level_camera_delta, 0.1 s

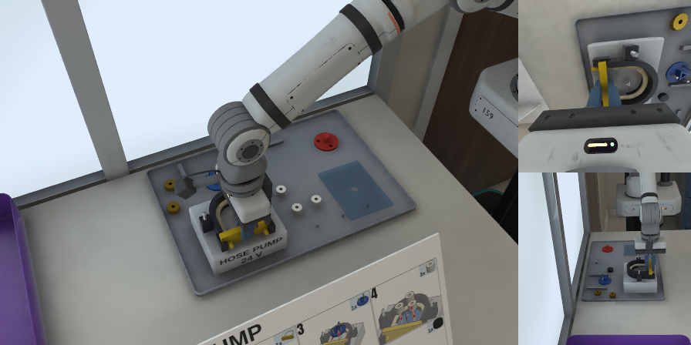R -33 718 504, 0 100 -1, -41 1 91, 11. Camera 794, -1 75 66, 100 1 0

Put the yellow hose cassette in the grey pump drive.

R500501500500500500514
